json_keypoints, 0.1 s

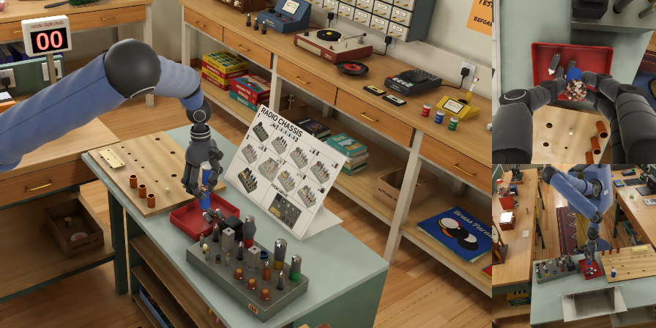R 394 -805 126, -8 -10 -99, -76 65 0, 22, tips 0 -23 176, 15 20 178, -15 23 178. Base. Camera -1026 -981 1127, 85 3 -53, 8 -99 6
{"arm": {"points": [403.0, -793.2, 245.0, 410.0, -818.4, 126.0, 377.7, -790.9, 125.8], "thumb": [0.0, -23.3, 176.1], "index": [15.2, 20.2, 177.8], "middle": [-15.2, 23.1, 177.7]}, "base": [0.0, 0.0, 0.000]}

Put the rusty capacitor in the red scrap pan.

{"arm": {"points": [412.8, -774.0, 230.3, 402.1, -807.5, 114.8, 381.4, -789.8, 114.8], "thumb": [0.0, -4.2, 169.0], "index": [15.2, 5.2, 172.8], "middle": [-15.2, 8.0, 172.6]}, "base": [-0.1, -0.1, -0.001]}
